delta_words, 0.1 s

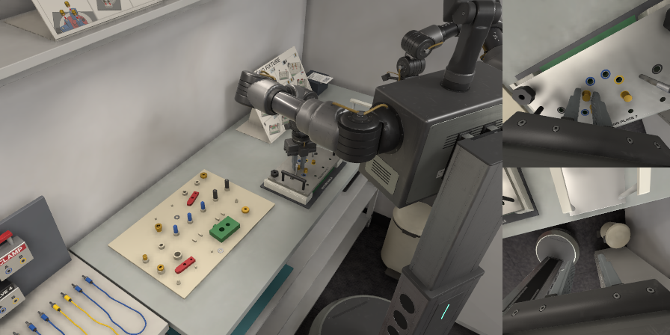R 563 843 1348, 0 100 0, 57 0 82, 44. L 179 981 1213, 0 100 0, 96 0 27, 21. Base. Camera 1043, 0 63 78, 100 0 0

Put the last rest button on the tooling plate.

R right 0 L up 10 tipaway 0 open 7 B500500500
